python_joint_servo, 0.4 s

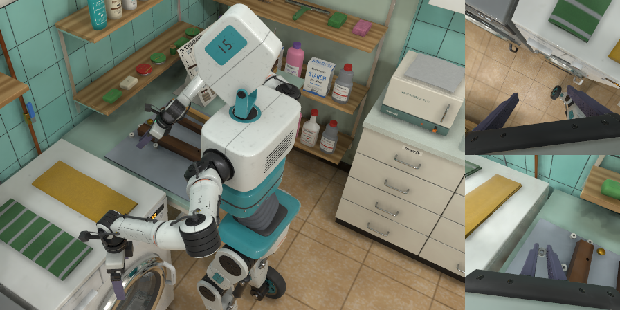R joints 98 16 -117 103 -128 52 83, 538 15 904, 54 24 -81, 40 -92 0, 21. L joints 55 135 -79 130 100 -64 35, 150 517 947, 0 0 -100, 64 -76 -1, 128. Torso joints 387. Base. Camera -519 990 2254, 38 -60 -71, -82 -57 5
right.servo_j([1.709, 0.287, -2.047, 1.794, -2.240, 0.907, 1.442])
right.gripper.move(0.021)
left.servo_j([0.965, 2.363, -1.372, 2.272, 1.748, -1.123, 0.612])
left.gripper.move(0.128)
torso.move(0.387)
base.move(0.000, 0.000, 0.000)

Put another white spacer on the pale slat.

right.servo_j([1.826, 0.498, -2.066, 1.924, -2.154, 0.913, 1.369])
right.gripper.move(0.000)
left.servo_j([0.966, 2.365, -1.369, 2.273, 1.750, -1.125, 0.611])
